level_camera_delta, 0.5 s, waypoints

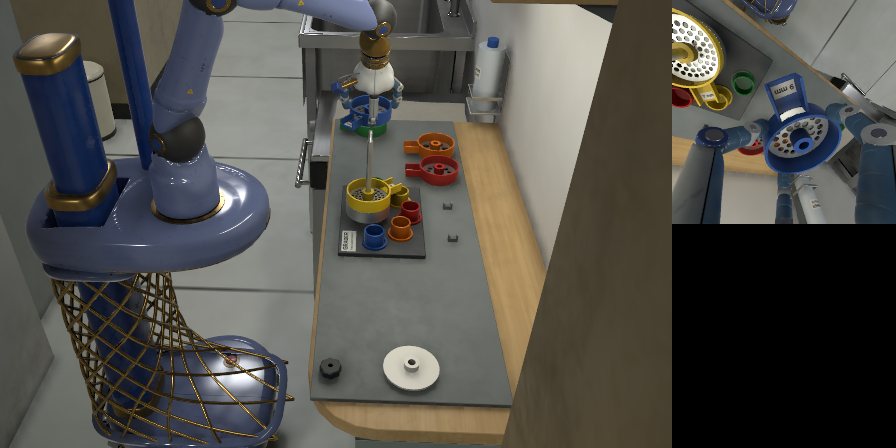R 81 674 1310, 0 95 30, -1 -30 95, 83, tips 0 -27 146, 53 29 147, -53 31 147. Base. Camera 1742, 0 60 80, 100 0 0

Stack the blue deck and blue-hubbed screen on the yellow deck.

R510418385500432501485t500506497i488495500m512494500 B500500500
